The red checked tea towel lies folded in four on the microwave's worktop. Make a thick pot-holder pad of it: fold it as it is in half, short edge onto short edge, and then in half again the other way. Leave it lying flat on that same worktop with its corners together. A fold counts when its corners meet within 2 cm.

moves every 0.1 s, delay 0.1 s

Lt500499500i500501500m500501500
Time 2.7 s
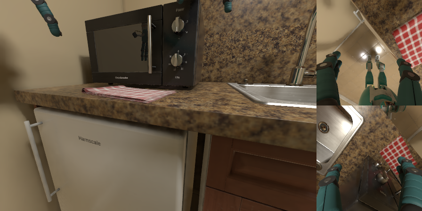C515 R531455343500600500408500461126t500425646i512574647m488574647e498420280 L428478316500600500592500539126t500575645i512426647m488426647e394433250

L504501502500499500500t500491500i500509500m500509500
L509503505500498500500t500488500i500512500m500512500
L515504509500497500500t500489500i500511500m500511500
L520506512500496500500t500491500i500511500m500511500
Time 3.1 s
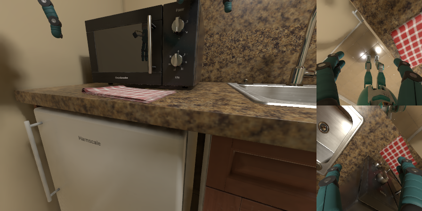C515 R531455343500600500408500461126t500425646i512574647m488574647e498420280 L431478318500600501591500540113t500566646i512436647m488436647e395433252

L523507514500495500500t500493500i500511500m500511500
L525507515500495500500t500494500i500511500m500511500
L527507516500495500500t500494500i500511500m500511500
L527507516500494500500t500494500i500509500m500509500
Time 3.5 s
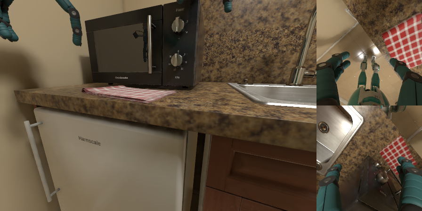C515 R531455343500600500408500461126t500425646i512574647m488574647e498420280 L441481324500600500588500547092t500557646i512448647m488448647e402434259

L527508516500494500500t500493500i500504500m500504500
L527508515500494500500t500492500i500504500m500504500
L527508516500495500500t500499500i500501500m500501500
L527507516501495500500t500497500i500507500m500507500
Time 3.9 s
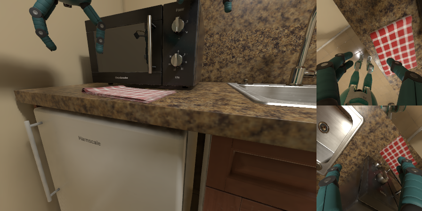C515 R531455343500600500408500461126t500425646i512574647m488574647e498420280 L453485330500600499584500555078t500549646i512454647m488454647e413436266

L527507515501494500500i500501500m500501500
L525507514500495500500t500496500
L521506513500496500500t500492499i500504499m500504499
L517505511500496500500t500486499i500510499m500510499
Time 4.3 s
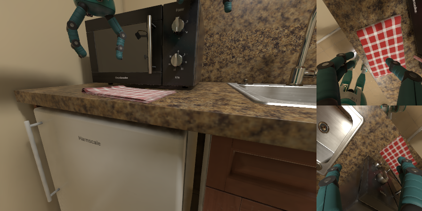C515 R531455343500600500408500461126t500425646i512574647m488574647e498420280 L464488337500600499579500561073t500547646i512457647m488457647e425438272

L511503507t500499500i500501500m500501500
L505501502i500496500m500496500
L501500500501500500500
hold
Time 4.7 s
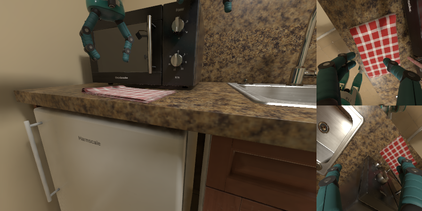C515 R531455343500600500408500461126t500425646i512574647m488574647e498420280 L468489339500600499578500563067t500543646i512459647m488459647e432440275

Li500498500m500498500
L505504503
L514511508
L520522510
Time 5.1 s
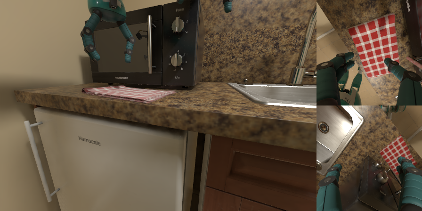C515 R531455343500600500408500461126t500425646i512574647m488574647e498420280 L470490340500600500578500563071t500545646i512457646m488457646e432440275

L521531511
L516533508
L508528504
L503517501
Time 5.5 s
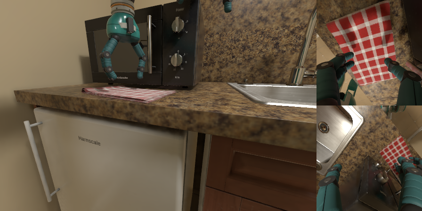C515 R531455343500600500408500461126t500425646i512574647m488574647e498420280 L477502344500600500578500563071t500545646i512457646m488457646e441447278

hold
hold
L500500500
hold
L500502501
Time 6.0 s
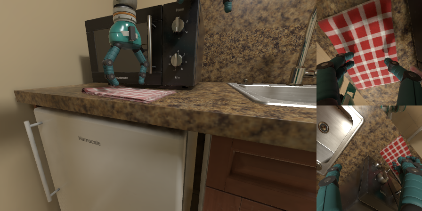C515 R531455343500600500408500461126t500425646i512574647m488574647e498420280 L478505344500600500578500563071t500545646i512457646m488457646e441450279

L500504501500499500500
L500505500
L500505500
L500506500
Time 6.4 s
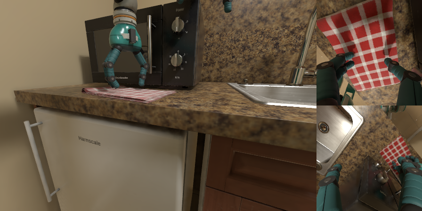C515 R531455343500600500408500461126t500425646i512574647m488574647e498420280 L478507344500600500577500564071t500545646i512457646m488457646e441450279

L500506500
L500506500
L500506500
L500506500
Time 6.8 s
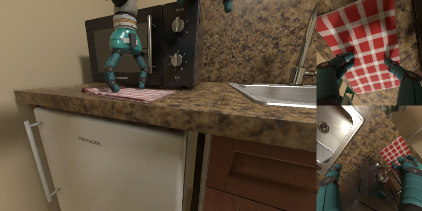C515 R531455343500600500408500461126t500425646i512574647m488574647e498420280 L478510344500600500577500564071t500545646i512457646m488457646e440451279

L500506500
L500500500
Lt500501499
hold
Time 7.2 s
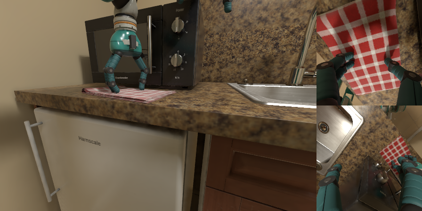C515 R531455343500600500408500461126t500425646i512574647m488574647e498420280 L478510344500600500577500564071t500545646i512456646m488456646e441452279

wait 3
L500501500m500499501
L500501500i500499501
hold
hold
L500502500m500499500
Li500499500
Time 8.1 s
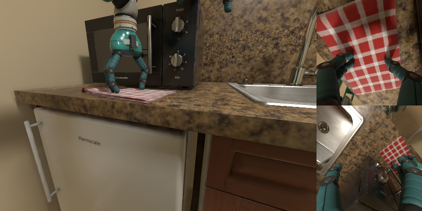C515 R531455343500600500408500461126t500425646i512574647m488574647e498420280 L478510344500600500577500564072t500546645i512456647m488456647e441452279

hold
L500503500
L499503500500498499500
L498503500500495499500
L497503499500490500500
L495503499500485500500i500498500
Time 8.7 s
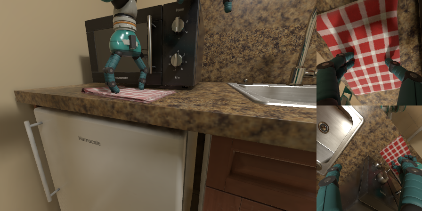C515 R531455343500600500408500461126t500425646i512574647m488574647e498420280 L478510344500600500575500566072t500546645i512457647m488456647e440452279

L494503499500482499500
L494503499500481499500
L495503499500482500500i500497500m500499500
L495503499500482500500
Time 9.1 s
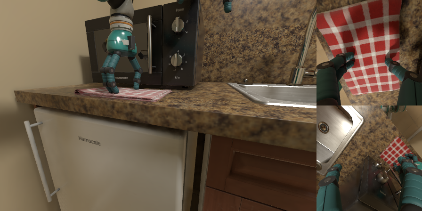C515 R531455343500600500408500461126t500425646i512574647m488574647e498420280 L475510344500600500554500584072t500546645i512457647m488456647e438451279

L495503499500481500500t500499501
L495503499501481499500i500497500
L495503499501482499500i500496500
L495503499500481500500
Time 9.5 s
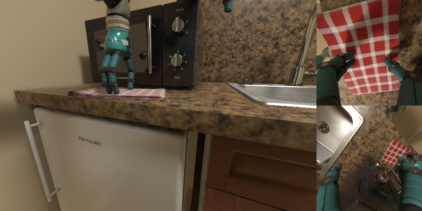C515 R531455343500600500408500461126t500425646i512574647m488574647e498420280 L473510344500600500530500596072t500545646i512457646m488455646e436451279

L495503499500481500500
L495503499500481500500
L495503499500481500500t500501500
L495502499500482500500
